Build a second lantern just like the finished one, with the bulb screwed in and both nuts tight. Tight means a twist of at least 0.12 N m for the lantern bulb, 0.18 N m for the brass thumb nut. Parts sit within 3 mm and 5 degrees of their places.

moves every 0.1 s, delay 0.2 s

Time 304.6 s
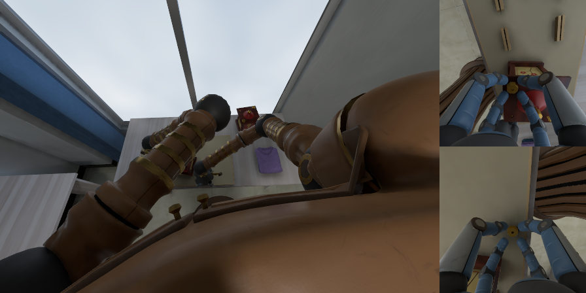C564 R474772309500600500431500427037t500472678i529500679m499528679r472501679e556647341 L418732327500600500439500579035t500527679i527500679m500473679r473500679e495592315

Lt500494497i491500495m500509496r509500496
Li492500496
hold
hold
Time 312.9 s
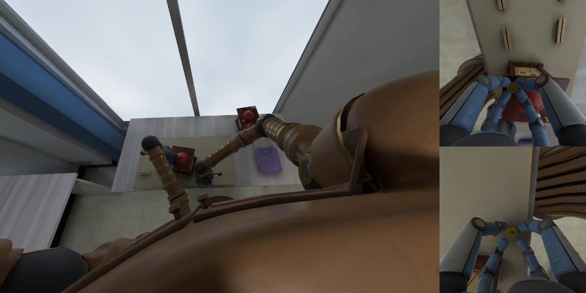C564 R474773310500600500431500427037t500472678i529500679m499528679r472501679e556647341 L418732327500600501436500576022t500520678i521502679m498479678r480502678e469674235

hold
hold
Li494499498m501507497
Lt500498500i497499499m500503499r503499499
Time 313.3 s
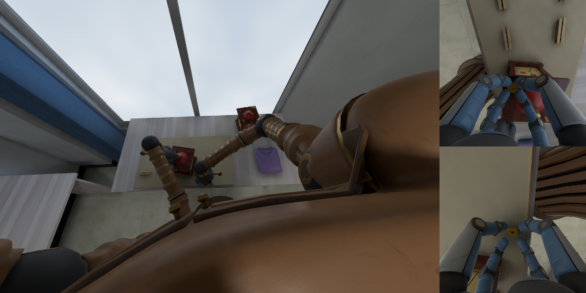C564 R474773310500600500431500427037t500472678i529500679m499528679r472501679e556647341 L418732327500600501435500576022t500521678i520503679m502479678r479501678e469674235

Lt500501500i501500500m499500500r500501500
Lm499499500r499500500
L500500499t500502500i502500500m499498500r499500500
Lt500502500i503500500m499497500r498500500
Lt500504500i504500500m499496500r497500500
Lt500505500i505499500m499495500r495499500
Li504498500m499497500
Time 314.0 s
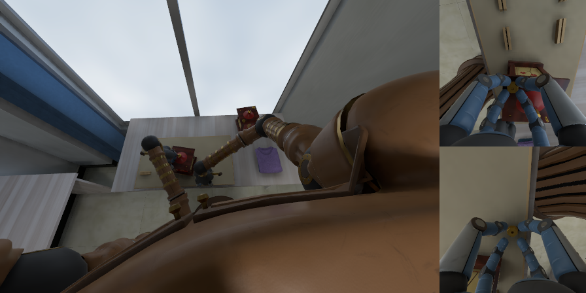C564 R474773310500600500431500427037t500472678i529500679m499528679r472501679e556647342 L418732327500600500435500576027t500523679i523503679m502476678r477501679e468674236

hold
hold
L501499498500496500500i501499500
L501498498500489500500
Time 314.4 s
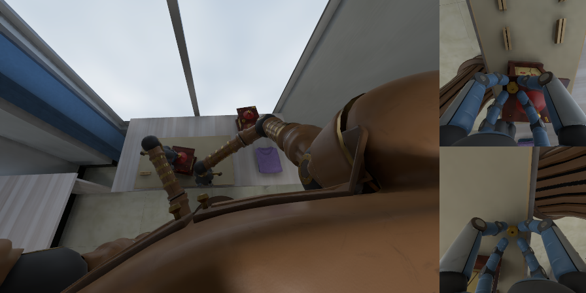C564 R474773310500600500431500427037t500472678i529500679m499528679r472501679e556647341 L418732327500600500435500576035t500527679i527501679m501473678r473500679e468674236

L501498499500481500500m499499500
L501498499500474500500
L501499499500467500500
L500500499500463500500e531484522
